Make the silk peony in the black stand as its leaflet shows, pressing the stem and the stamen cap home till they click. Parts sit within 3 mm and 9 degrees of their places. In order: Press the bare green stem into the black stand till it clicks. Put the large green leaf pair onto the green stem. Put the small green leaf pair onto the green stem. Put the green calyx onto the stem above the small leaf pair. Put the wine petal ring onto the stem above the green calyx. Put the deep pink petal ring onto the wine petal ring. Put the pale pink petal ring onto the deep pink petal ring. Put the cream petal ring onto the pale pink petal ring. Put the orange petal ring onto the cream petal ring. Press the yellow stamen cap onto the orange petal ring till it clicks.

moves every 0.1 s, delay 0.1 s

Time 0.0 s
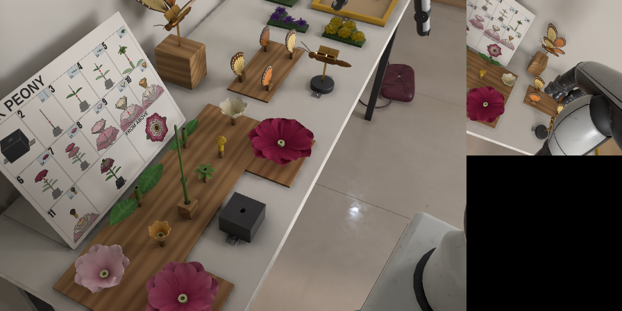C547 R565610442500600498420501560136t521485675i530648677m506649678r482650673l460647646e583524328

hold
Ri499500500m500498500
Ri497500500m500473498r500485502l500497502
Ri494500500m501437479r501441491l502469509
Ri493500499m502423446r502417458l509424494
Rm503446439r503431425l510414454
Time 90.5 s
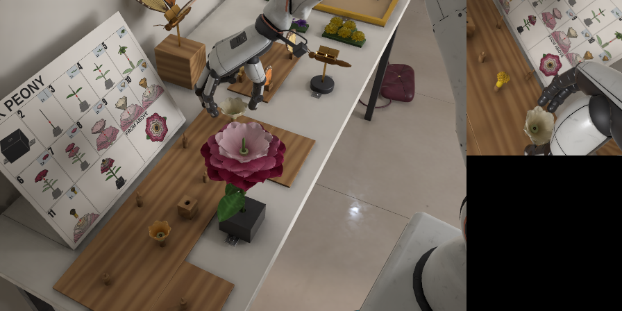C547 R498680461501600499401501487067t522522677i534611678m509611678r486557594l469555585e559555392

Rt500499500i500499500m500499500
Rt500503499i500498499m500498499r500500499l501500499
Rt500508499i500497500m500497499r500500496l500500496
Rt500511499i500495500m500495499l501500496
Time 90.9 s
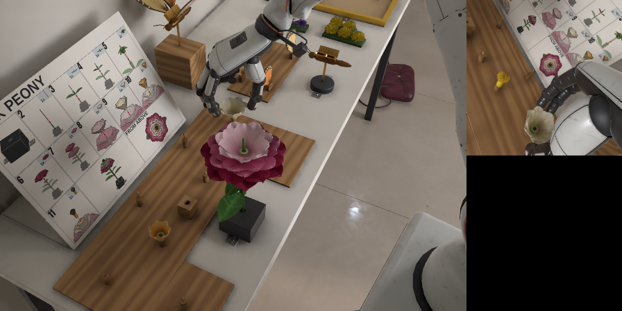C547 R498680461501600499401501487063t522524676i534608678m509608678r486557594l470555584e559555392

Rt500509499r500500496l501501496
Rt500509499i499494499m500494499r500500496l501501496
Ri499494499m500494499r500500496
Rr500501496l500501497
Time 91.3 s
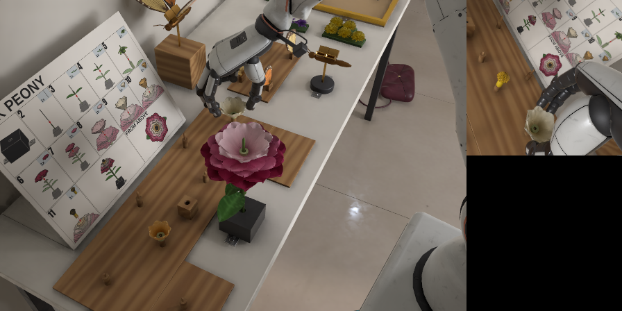C547 R498680461501600499401501487059t521527676i534606678m509607678r486557588l470557579e559555392

Rt501507499i500496499r500501496l500501497
Rt501506500i500497500m500497500r500501496l500501497
R500493499t500505500i500498500m500498500r499501496l500501497
R500486499t500504500i500499500r499502498l500501499
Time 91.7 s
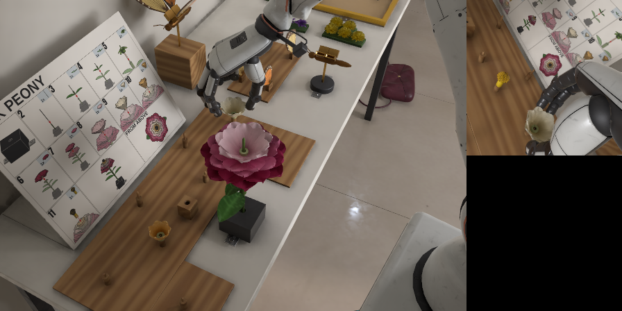C547 R498680461501600499401501487057t522527677i534605678m509605678r486558583l470558575e559555392

R500477499t500502500i500499500m500499500r499502500l500500501
R501472497t500501500r500501503l501499503
R502467491i499500500r500499504l501498504
R502464483t500500499r500499504l501499504
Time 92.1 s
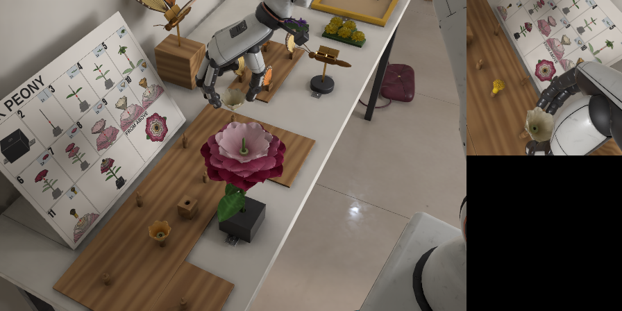C547 R498670460501600499401501487058t522527677i534605678m509606678r486559584l469558576e561549387

R502460475i500501500m500500499r500499504l501499503
R502460471i501500500r500499504l500499503
R503460469t500501500m500499500
R504460468t500504500i500498500m500498500r500500501
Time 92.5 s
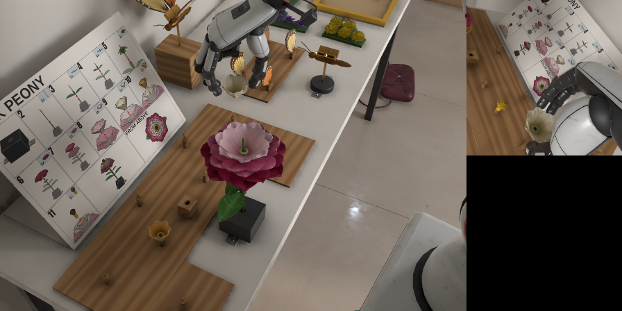C547 R499653450501600500401501488059t522526676i534606678m509606677r486558589l470556581e565538373

R504460468t500507500i500497500m500496500r500501497l501501497
R503460469t500506500r500501496
R502459466t500504500m500497500r500501496l501501497
R502461463t500502500m500498500l500501498
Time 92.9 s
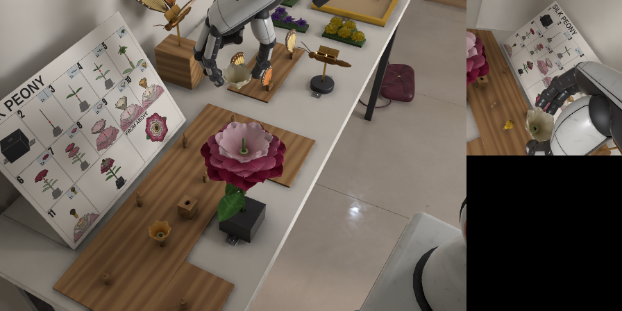C547 R500636436501600500401501488056t522528676i534605678m509605678r486558586l470557578e571529356

R502465459t500501500i500499500r499500500l500501500
R501470456m500499500r500500502l500500502
R500476453t500501500i499500500r500499503l501499503
R501484452r500499503l501499503
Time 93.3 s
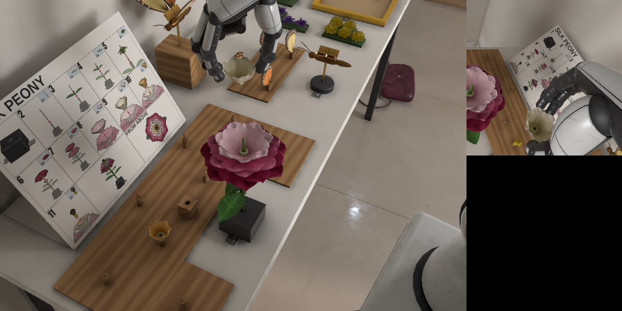C547 R501622418501600500401501488056t522527677i534604678m509605678r486559587l469557579e578524338

R503492450r500499503
R504498449t499500500m500500499l500499502
R503503454i501500500r500500502
R501506462
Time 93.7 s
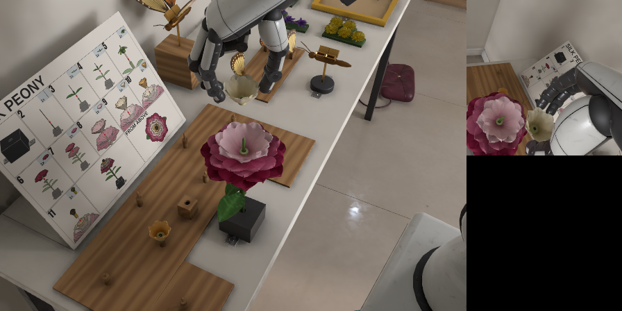C547 R501619397501600500401501488057t521527677i533605678m509605678r486557590l470556582e588524322

R500511476l501500501
R500514487t501500500r500500501
R500510495
R501504499r500500501l500500501
